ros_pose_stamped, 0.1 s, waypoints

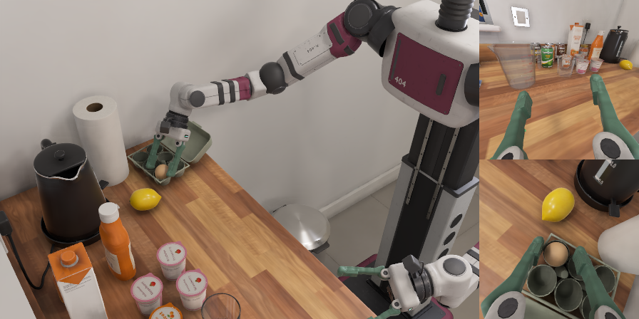R 607 -400 54, 58 26 -77, 41 -91 0, 52. L 521 232 111, 89 -43 -13, -38 -87 32, 100. Camera 1052 594 993, -44 -62 -65, -81 58 0
right_pose: {position: {x: 0.6072, y: -0.3996, z: 0.0538}, orientation: {x: -0.921, y: -0.197, z: -0.329, w: 0.069}}
right_gripper: {position: 0.0524}
left_pose: {position: {x: 0.5212, y: 0.2322, z: 0.1108}, orientation: {x: 0.751, y: -0.045, z: 0.608, w: 0.253}}
left_gripper: {position: 0.1000}

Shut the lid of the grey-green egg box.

right_pose: {position: {x: 0.6069, y: -0.4001, z: 0.0540}, orientation: {x: -0.922, y: -0.198, z: -0.327, w: 0.068}}
left_pose: {position: {x: 0.5210, y: 0.2323, z: 0.1110}, orientation: {x: 0.751, y: -0.045, z: 0.608, w: 0.253}}
